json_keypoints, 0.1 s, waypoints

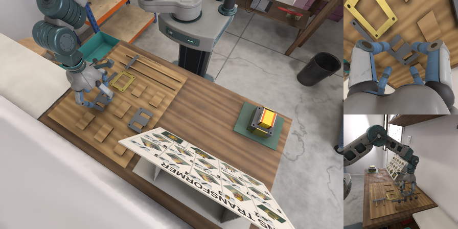R 608 -93 62, 0 0 -100, 99 12 0, 82, tips 0 -51 157, 51 0 158, 0 50 158, -50 0 158. Base. Camera 758 335 617, -37 -21 -91, -51 86 1
{"arm": {"points": [608.5, -92.7, 182.1, 557.5, -98.8, 62.1, 659.1, -86.6, 62.0], "thumb": [0.0, -51.0, 157.3], "index": [50.7, 0.0, 157.7], "middle": [0.0, 50.3, 157.6], "ring": [-50.4, 0.0, 157.5]}, "base": [0.0, 0.0, 0.000]}

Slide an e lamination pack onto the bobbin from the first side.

{"arm": {"points": [608.5, -92.8, 156.1, 557.3, -98.9, 36.2, 659.3, -86.6, 36.1], "thumb": [0.0, -50.2, 157.3], "index": [50.3, 0.0, 157.4], "middle": [0.0, 50.7, 157.6], "ring": [-50.8, 0.0, 157.6]}, "base": [0.1, 0.0, 0.001]}
